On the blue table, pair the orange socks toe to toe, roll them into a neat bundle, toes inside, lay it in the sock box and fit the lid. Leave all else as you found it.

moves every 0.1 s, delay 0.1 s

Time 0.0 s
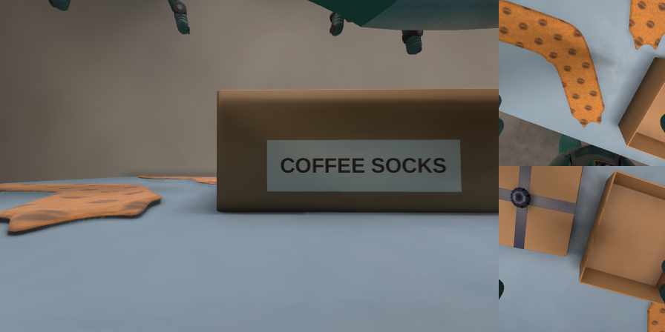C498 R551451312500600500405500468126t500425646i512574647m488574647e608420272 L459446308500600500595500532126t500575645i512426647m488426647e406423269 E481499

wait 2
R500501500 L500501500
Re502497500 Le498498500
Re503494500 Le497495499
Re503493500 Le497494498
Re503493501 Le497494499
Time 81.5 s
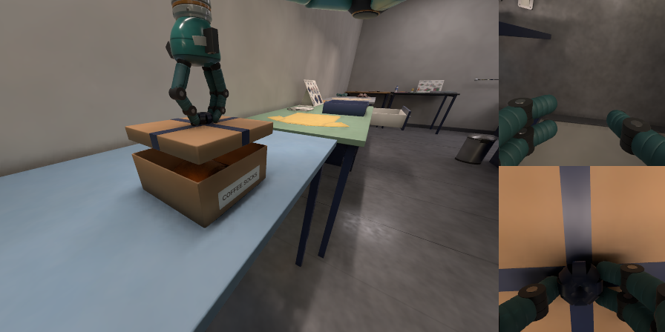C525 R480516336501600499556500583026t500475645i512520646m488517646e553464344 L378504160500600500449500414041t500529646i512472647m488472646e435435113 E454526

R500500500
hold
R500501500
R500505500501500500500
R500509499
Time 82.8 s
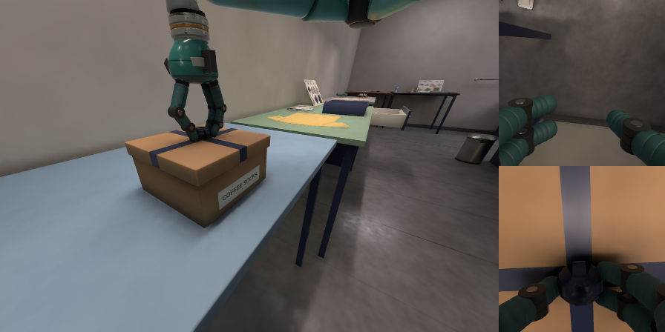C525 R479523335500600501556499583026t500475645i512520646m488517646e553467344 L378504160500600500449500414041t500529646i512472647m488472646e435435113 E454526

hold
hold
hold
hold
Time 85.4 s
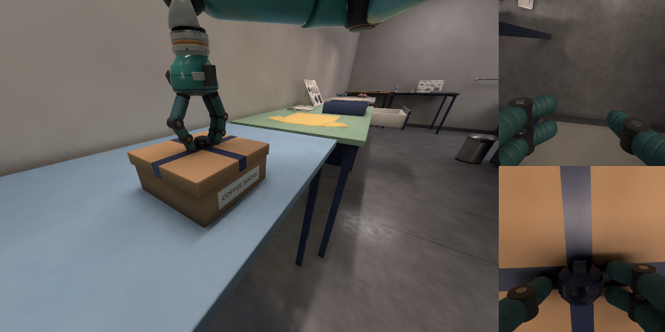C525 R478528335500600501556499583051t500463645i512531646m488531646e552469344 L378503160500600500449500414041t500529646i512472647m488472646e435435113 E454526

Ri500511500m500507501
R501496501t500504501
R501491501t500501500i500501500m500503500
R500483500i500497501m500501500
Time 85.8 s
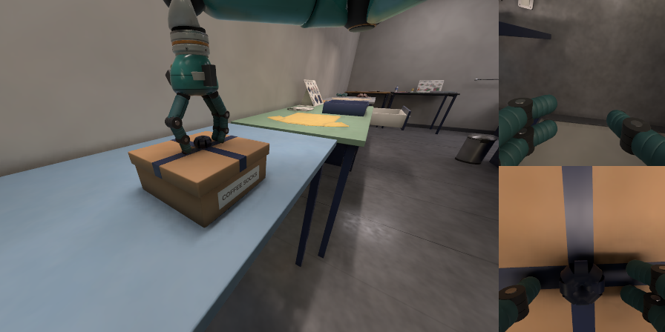C525 R479527335501600501556499583069t500457646i512545646m488541647e552468344 L378503160500600500449500414041t500529646i512472647m488472646e435435113 E454526

R500476500t500494500i500500501m500505500
R499467501t500494500i500502500m500505500
R496461502t500496500i500502500m500504500
R490461506t500492500i500507500m500508500
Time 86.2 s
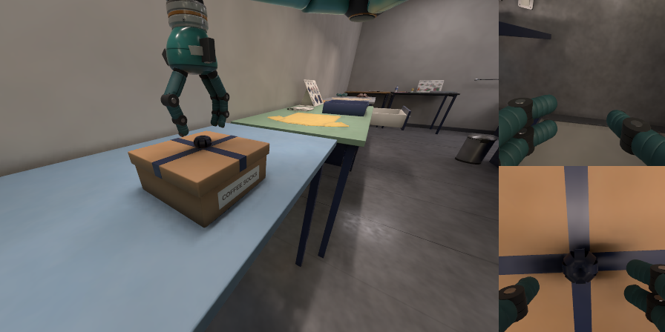C525 R479517335500600501556499583073t500454646i512545647m488544647e552464344 L378503160500600500449500414041t500529646i512472647m488472646e435435113 E454526

R486464509t500496500i500504500m500504500
R487472509t500494500i500506500m500506500
R490482507
R494491503
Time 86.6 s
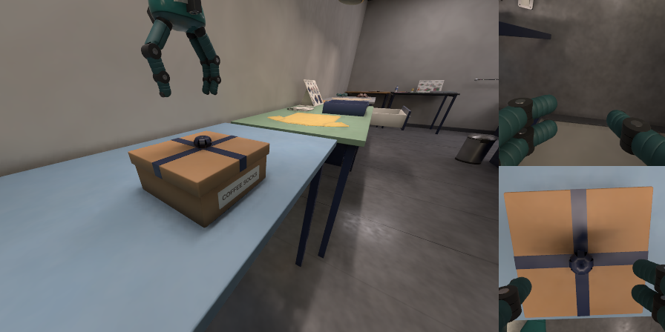C525 R474502339501600501556499583085t500449646i512550647m488550647e547459344 L378503160500600500449500414041t500529646i512472647m488472646e435435113 E454526

hold
hold
hold
hold
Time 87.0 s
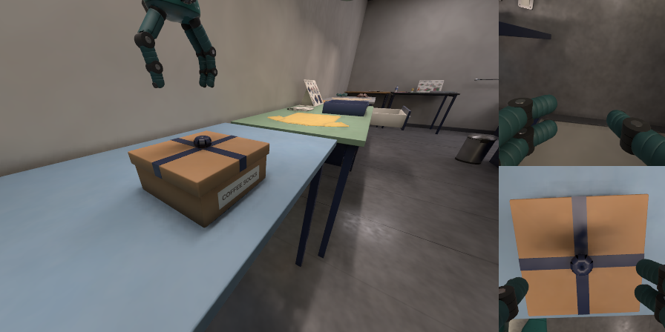C525 R472499339501600501556499583089t500446646i512552647m488552647e545458344 L378503160500600500449500414041t500529646i512472647m488472646e435435113 E454526

hold
hold
hold
hold
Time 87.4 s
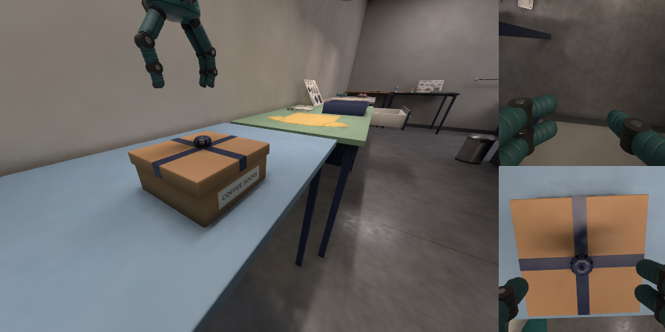C525 R472499339501600501556499583089t500446646i512553647m488552647e545458344 L378503160500600500449500414041t500529646i512472647m488472646e435435113 E454526

hold
hold
hold
hold
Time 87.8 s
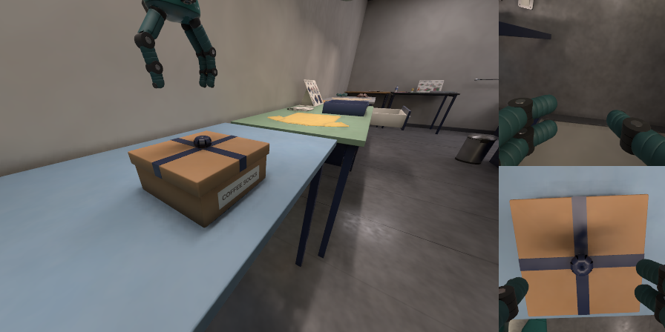C525 R472499339501600501556499583089t500446646i512553647m488552647e545458344 L378503160500600500449500414041t500529646i512472647m488472646e435435113 E454526

done
